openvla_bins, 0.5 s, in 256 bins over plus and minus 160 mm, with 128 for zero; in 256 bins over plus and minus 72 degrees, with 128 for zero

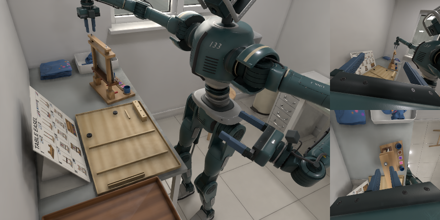R -419 -453 1358, -6 79 61, 80 -32 50, 25. L 194 43 675, -76 -53 38, 63 -44 64, 110. Base. Camera 876, 6 -79 -61

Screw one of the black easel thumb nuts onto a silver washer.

146 172 67 127 131 130 71 128 128 128 128 128 128 255 128 128 128
